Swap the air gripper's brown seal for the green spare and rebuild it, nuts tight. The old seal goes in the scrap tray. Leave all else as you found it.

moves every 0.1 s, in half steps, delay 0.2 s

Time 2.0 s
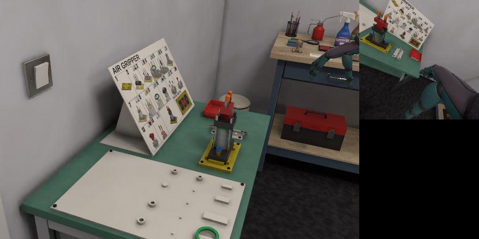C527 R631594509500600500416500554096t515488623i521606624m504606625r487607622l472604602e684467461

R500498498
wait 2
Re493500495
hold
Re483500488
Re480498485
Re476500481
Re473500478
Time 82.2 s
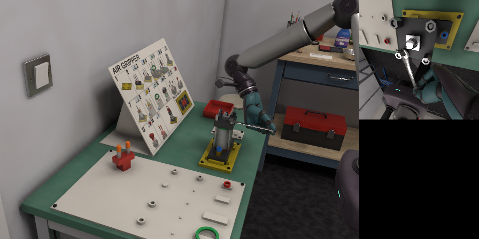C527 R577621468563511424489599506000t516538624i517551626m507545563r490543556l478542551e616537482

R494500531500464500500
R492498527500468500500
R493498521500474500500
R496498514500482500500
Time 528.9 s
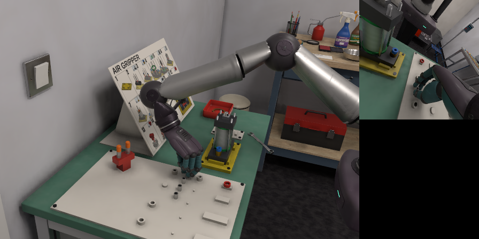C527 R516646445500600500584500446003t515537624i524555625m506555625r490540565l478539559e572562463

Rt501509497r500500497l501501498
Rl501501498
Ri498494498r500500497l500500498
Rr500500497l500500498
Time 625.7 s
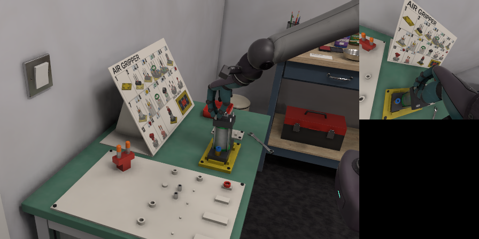C527 R536613472500600499445501583001t514539624i524555625m507555624r489542556l478542551e628516434

R501498504500516500500t500498500i500503500m500503500
Rt500497500i500505500m500505500
Rt501499499i500504500
R502500500t501501499
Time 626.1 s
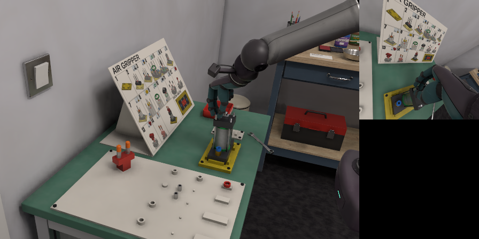C527 R536612473500600500457500590009t513534625i524557625m507557624r489542556l478542551e626516434

hold
Rt501503499
hold
Rt501503499
hold
Rt501503499
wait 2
Rt502503499
hold
R502494500502490500500
R502486502502474500500
R504480502502454500500
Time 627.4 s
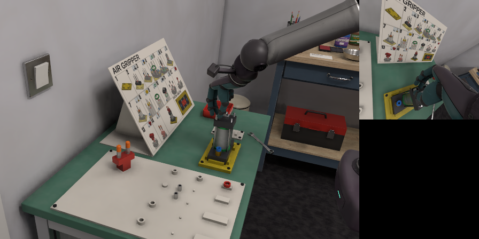C527 R536613473500600499457501590011t515534623i524560625m507560624r489542556l478542551e626516434

R504480502500438500500t500504500
R504480502500426500500
R504482502500422500500t499498501m500501500r500498502l500499501e537496511
R504486502500422500500t499496501i500501500r500498506l501498505e528498516
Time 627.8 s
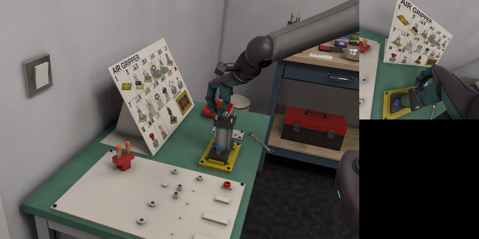C527 R536610473501600500436501577008t516537623i524560625m507560624r489542556l478542551e632516434

R503492504500424502500t500495501m500501501r500500505l500498503
R501494504500426502500r500500504l501498505
R499496504502426502500i500501501l500500503
R500496502502422502500r500500502
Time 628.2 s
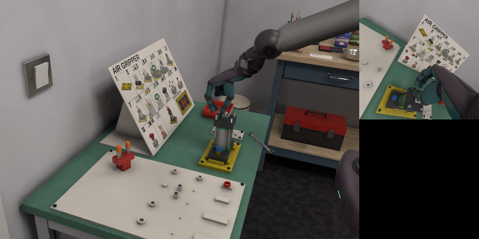C527 R537609473502600499410502544012t515534624i524561625m507561625r490541561l478540555e635515436

R500498502500418502500r500500502l500500502
R500498502498410504500
R498498502498392504500r500500502
R498496500498376502500r500500502l501500501
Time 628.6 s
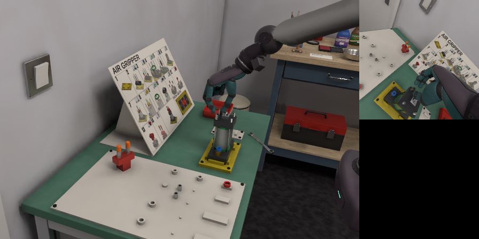C527 R537608473502600501400502503014t515533624i524561626m507561625r490541563l478540558e633516442

R500496500498362502500
R502498502498354502500
R502500502498350502500r500499501e429568628
R503504504498348500500
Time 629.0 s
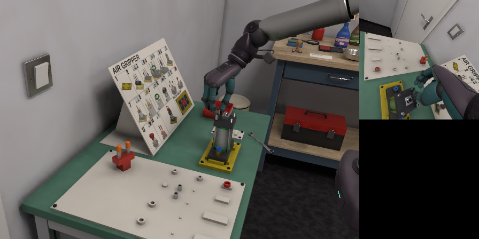C527 R536608473501600501420501441014t515533624i524561626m507561625r490541565l479539559e626521459

R504510502498348500500
R504518502500356498500
R502526502500374498500
R502526502501400496500
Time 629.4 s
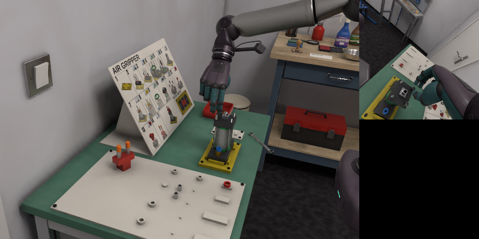C527 R536609473499600500490500401014t515533624i524561626m507561625r490540566l479540559e613533476

R502520500501436496500
R502510500t500504500i500494500m500495500
hold
Rt500504500i499493500m500494500
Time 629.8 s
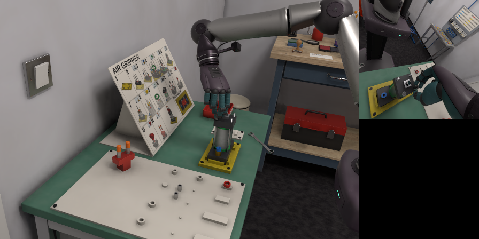C527 R536612473500600500540500408014t515533624i524561626m507561625r490540566l479540559e604540479

Rt500504500i499492499m500500499
Rt500504500
Rt500504500
R502500500500518500500
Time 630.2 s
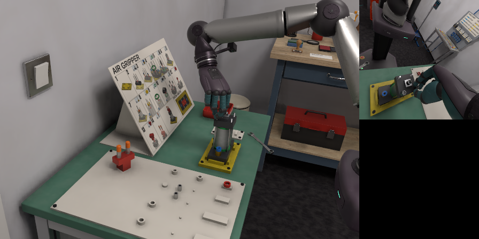C527 R536613473501600500543500410004t515538624i524555627m507558626r490540566l479540559e603541479

R502500500502560502500t500503499i498494498m499497499r500500499
R502500500502602502500t501507497i498492497m499495498r500500497l500500498
R502498500500630502500t501511496i498491497m499494498
R502498500500644500500t502511496i498493497r500500497l501500497
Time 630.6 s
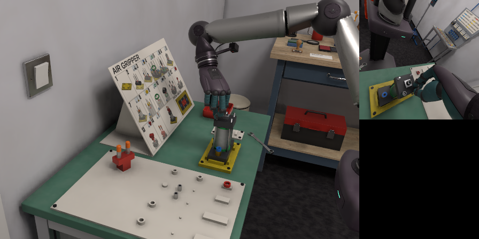C527 R536613473500600500527500404002t515539625i524554626m506558625r490540566l479540559e608537478

R502498500500648502500t502509497i498494498m500497499r500500497
R502498500500648502500t502508497i498495498m500498499l501501498
R502498500500642502500r500500497l500500498
R502500500500630502500t502509497l500500498
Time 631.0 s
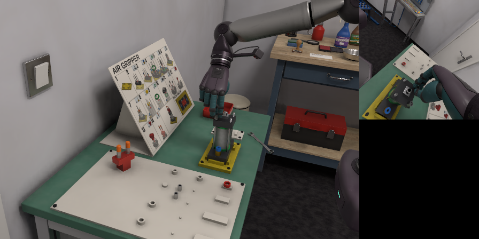C527 R536613473501600501453501412000t514539624i525552626m506556624r490540562l479540556e623526468

R502500500500616502500t503511496i498495498r500501497l500500498
R504498501502598502500i498494498m500497499r500501497l500501498
R502498500502584502500t505509497i498495498m500497499l500501498
R502498502502572502500t504510497i498494498r500501498l500501498
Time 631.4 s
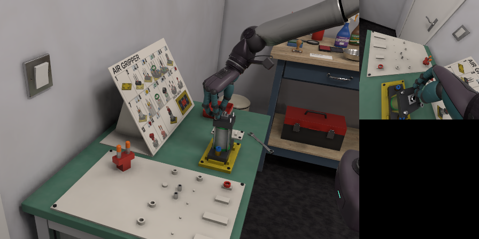C527 R536613473501600500407501464000t513540624i524552626m506556625r490540559l479540553e630518451

R500498502502564502500t503507498i498495498m500498499
R500498502502560502500r500501499l500501499
R502498502500558502500t503508498i498494498r500502499
R502498502500556500500t503510497m500498499
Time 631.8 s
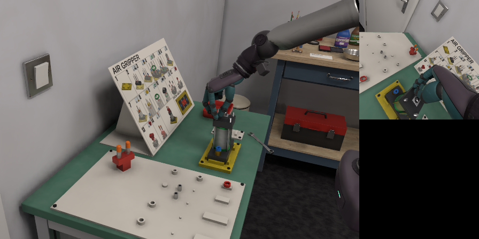C527 R536613473501600500400501503000t514539624i524552626m506556625r490541557l478541551e633516442

R502498502500556500500t503511496i498493497m500497499
R500500502502556500500i498492497
R500500502502556500500
R500498502502556500500
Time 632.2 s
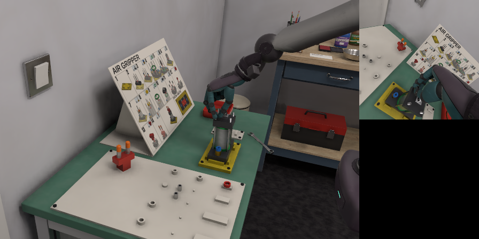C527 R536613473501600500406501534000t515540624i524552626m506556624r490543556l478542551e633516437

R500498502500556500500
R499498504502558500500
R499498504502558502500
R499498504502560502500
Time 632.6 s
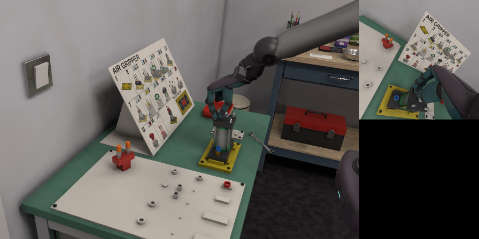C527 R536613472501600499420501560000t514539624i525551626m506555624r490543556l478542551e632516435

R501498504502564500500
R501498504502562500500t502507498i498496499m500499499
R501498504502544500500t500501500i500499500m500499500
Rt500498500i500502500m500502500
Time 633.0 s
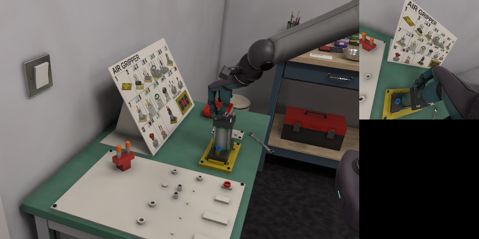C527 R536613472500600500444500583000t514539624i525551626m506555624r490543556l478542551e628516434

Rt500497500i500504500m500504500
Rt501496499i501511500m500507500r500499501l500499501
Rt502497499i500510500m500504501r500499502l500500503
Rt502497500i499506500r500498506l500499504
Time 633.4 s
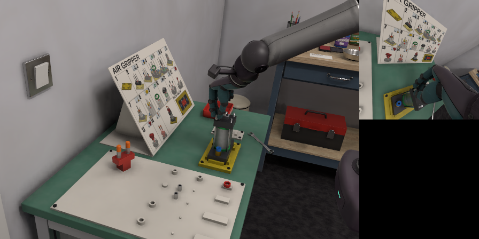C527 R536613473500600501457499590007t513534625i525554626m506558624r490543556l478542551e626516434

Rm500500501r500499504l501497504
Rt500501500r500497504l501498505
Rr500498503l500500503
Rr500499503l500501503
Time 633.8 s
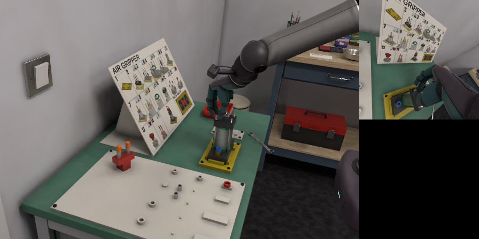C527 R536613473500600501457499590016t515530624i524562626m506561625r490541561l478540555e626516434

Rt500501500m500501500l500500502
Rr500501503l501499502
Rr500501502l501499501
hold
hold
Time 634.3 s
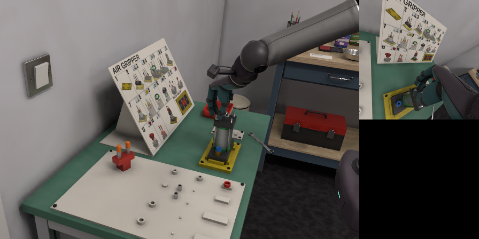C527 R536613473500600501457499590015t515532624i524561626m506562626r490540566l479539560e626516434

R504488501498484500500
R504480501498466500500
R506476503498446500500
R506478503498430500500
R504480502498422502500e541494507
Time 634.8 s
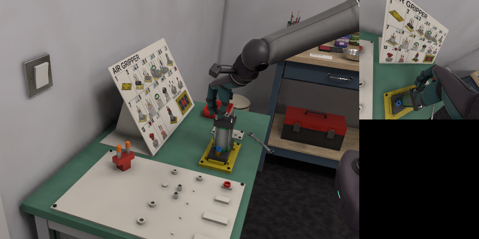C527 R536611473500600500448500585014t515532624i524561626m506562626r490540566l479539560e629516434

R502486502500422502500e533496512
R501490504502424502500
R501494504502426502500
R499494504502428502500
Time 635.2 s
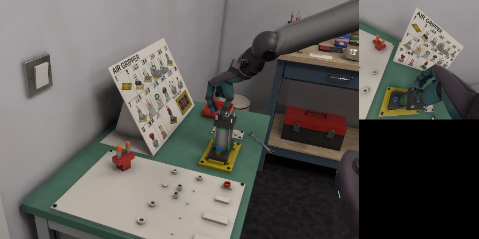C527 R537609473501600499418502557014t515532624i524561626m506562626r490540566l479539560e635515435

R499496504500426502500
R500496502499420504500
R500498502498416504500
R500496502499400504500
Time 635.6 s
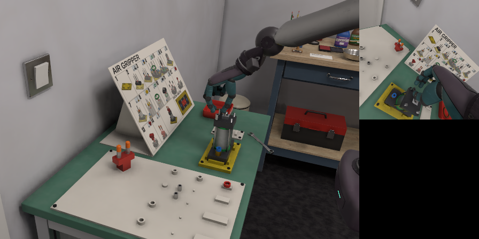C527 R537609473502600500402502521014t515532624i524561626m506562626r490540566l479539560e634516439

R500498500499384504500
R500498500498368504500e456536619
R500498502498358502500
R502498502498352502500
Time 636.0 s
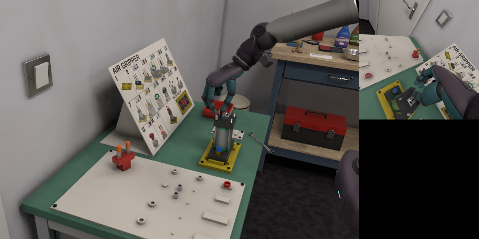C527 R536608473501600500406501466014t515532624i524561626m506562626r490540566l479539560e630518452

R503500504498348502500
R504506502498348500500
R504516502498350500500
R502524502500364498500
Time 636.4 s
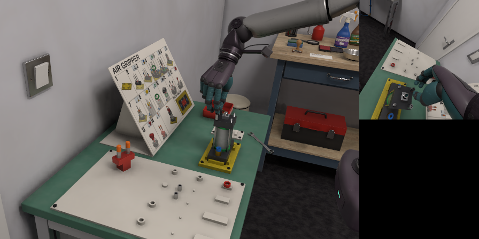C527 R536608473500600500459500409014t515532624i524561626m506562626r490540566l479539560e619528471

R502528500500384498500
R502522500500418498500
Rt500503501i500495500m500496500
R502506500t500504501i500494500m500495500
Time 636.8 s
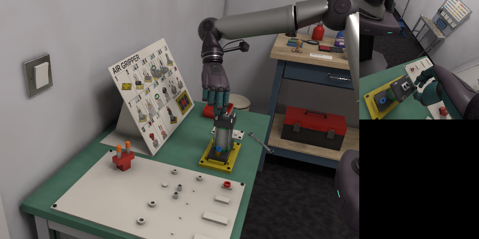C527 R536611473499600499530499404014t515532624i524561626m506562626r490540566l479539560e606539479

Rt500505500i500493500m500495500
Rt500507499i500498499m500494499
R502500500502502500500t500507499m500499499
R502500500502536500500
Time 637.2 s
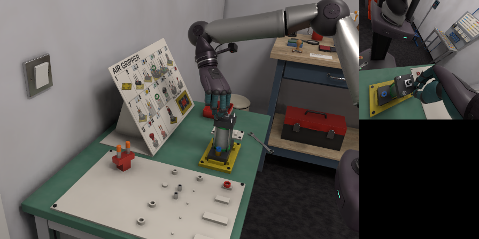C527 R536613473500600499542499409006t515537625i524557627m506557626r490540566l479539560e604541479

R502500500502580500500t500503499i499494499m500498499
R504498499500618500500t501506497i498491498m500495498r500500498l500500498
R504498499500638500500t501510496i498489497m500493497r500500497
R502498500498648500500t501510496i498492497m500495498l501500497
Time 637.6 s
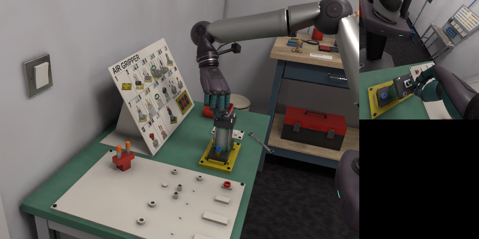C527 R536613473500600500520500402003t515539625i525557626m506557625r490540566l479539560e610536478

R502498500498650500500t501508497i499495498m500498499r500500497
R502498500500646500500r500500497l501501497
R502498500500638500500t502510497
R502498502502622502500t502511496i498495498m500498499r500500497l500500498
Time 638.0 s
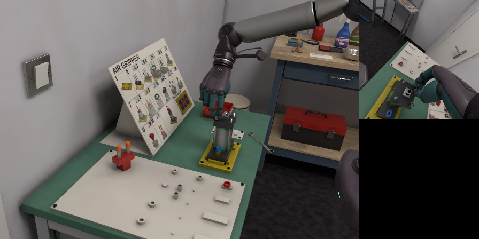C527 R536613473501600499443500417001t515538624i524555625m506554624r491540562l479539557e624524466

R502498502502608502500t502512496i498494498m500497499l500500498
R502498500502590502500r499500497l500500498
R502498500502578502500l500501498
R500498500502568502500r500501498l500501498
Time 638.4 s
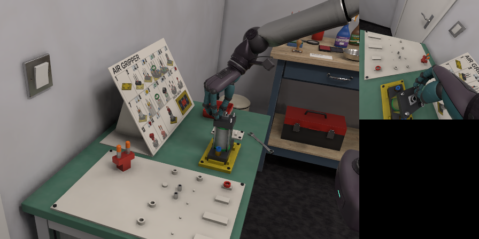C527 R536613473501600499404501470001t514539624i524555626m506555624r491540559l479540554e631518450

R500498500500562500500
R500498500500558500500
R500498500500556500500r499501499l500501499
R502498500500556500500
